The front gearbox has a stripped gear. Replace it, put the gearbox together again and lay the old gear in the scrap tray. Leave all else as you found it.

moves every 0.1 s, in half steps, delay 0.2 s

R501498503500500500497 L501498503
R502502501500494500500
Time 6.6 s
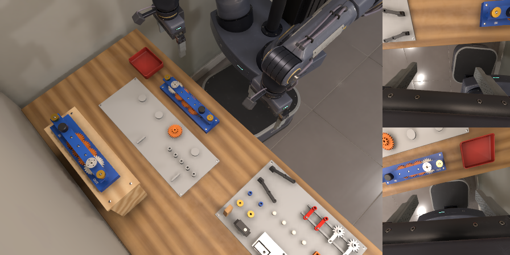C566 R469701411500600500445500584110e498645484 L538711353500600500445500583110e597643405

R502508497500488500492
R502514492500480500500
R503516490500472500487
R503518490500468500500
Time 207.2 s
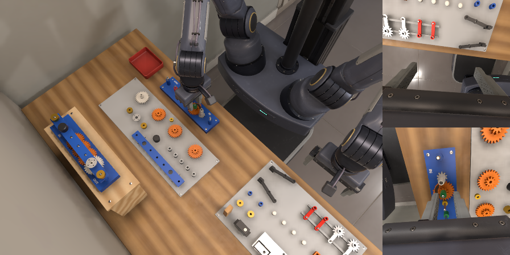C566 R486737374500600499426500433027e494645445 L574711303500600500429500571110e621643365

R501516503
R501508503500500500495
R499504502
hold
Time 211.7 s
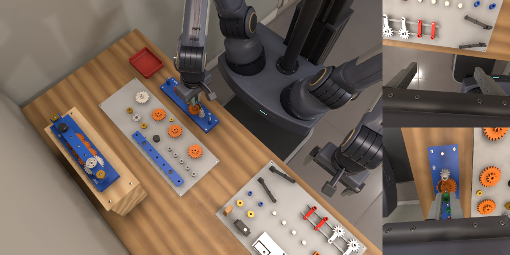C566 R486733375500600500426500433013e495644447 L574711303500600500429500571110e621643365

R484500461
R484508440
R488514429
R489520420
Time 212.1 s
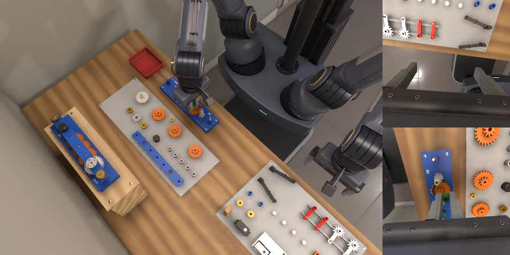C566 R483733367500600500426500433013e493646440 L574711303500600500429500571110e621643365

R489522422
R492534438
R495544456
R498546476
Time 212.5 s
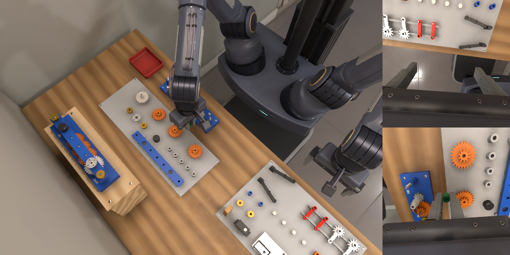C566 R481739351500600500426500433013e489652424 L574711303500600500429500571110e621643365

R500538493
R501526503
R501514503
R499506502
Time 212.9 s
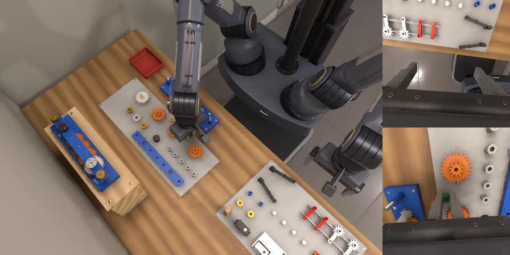C566 R481747348500600500426500433013e488655419 L574711303500600500429500571110e621643365

R499504502
hold
R501500503
hold
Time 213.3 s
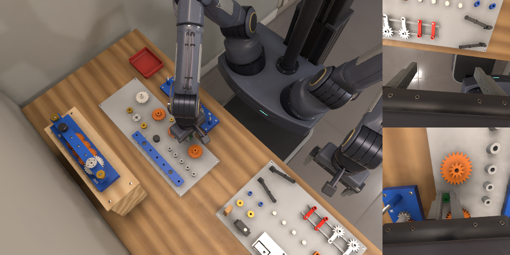C566 R481748348500600500426500433013e488655418 L574711303500600500429500571110e621643365

hold
R501500503500500500510
hold
hold
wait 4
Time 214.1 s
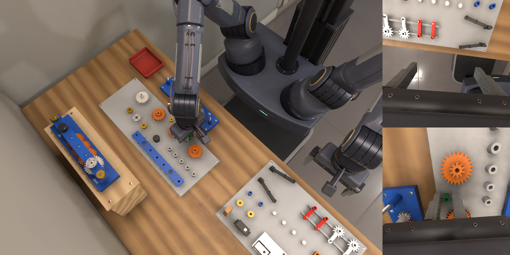C566 R481748348500600500426500433023e488655418 L574711303500600500429500571110e621643365

hold
R501478503
R500460504500500500506
R502448513
R504448525500500500520
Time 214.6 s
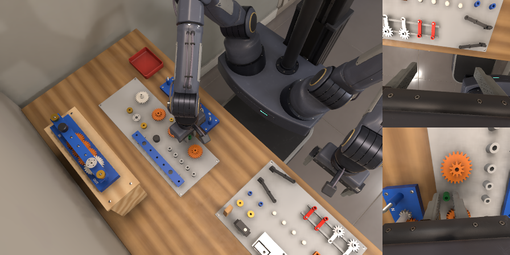C566 R481745349500600500426500433023e488654420 L574711303500600500429500571110e621643365

R505454547
R507464564500500500534
R507472571
R508478569500500500514
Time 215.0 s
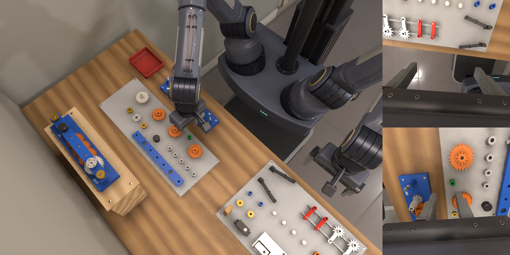C566 R482735357500600500426500433049e490649430 L574711303500600500429500571110e621643365

R514490568
R518508561
R515532546
R511550529
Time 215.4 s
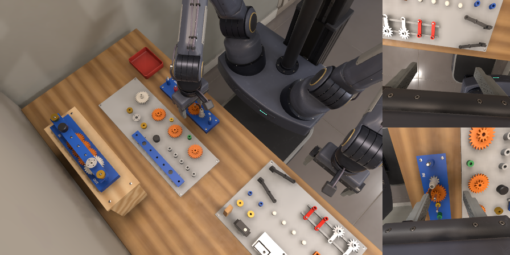C566 R485734371500600499426499433063e493645443 L574711303500600500429500571110e621643365

R507548516
R503534506
R501524503
R501516503
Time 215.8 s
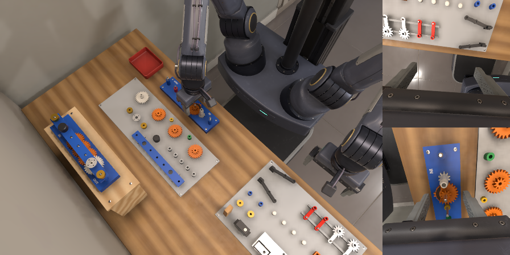C566 R486743374500600500426500433063e493645442 L574711303500600500429500571110e621643365

R501508503
R501504503
R499502502
hold
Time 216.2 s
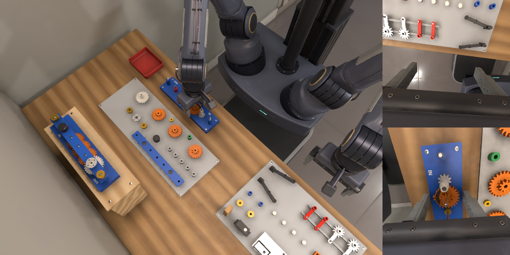C566 R486745374500600500426500433063e492646441 L574711303500600500429500571110e621643365

hold
hold
R501498503500500500495
R501500503
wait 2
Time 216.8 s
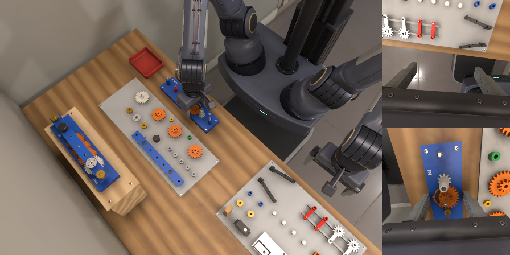C566 R486745375500600500426500433060e492646441 L574711303500600500429500571110e621643365

R502498501500500500489
hold
hold
hold
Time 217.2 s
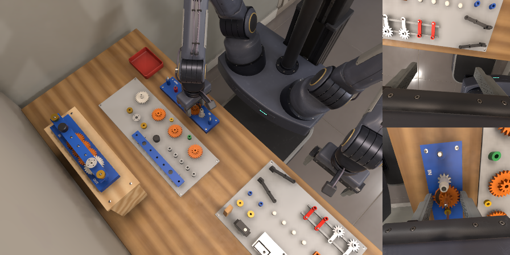C566 R486746375500600500426500433050e492646441 L574711303500600500429500571110e621643365

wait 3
R501496503
R501492503
R501488503
R501486503
R501488503
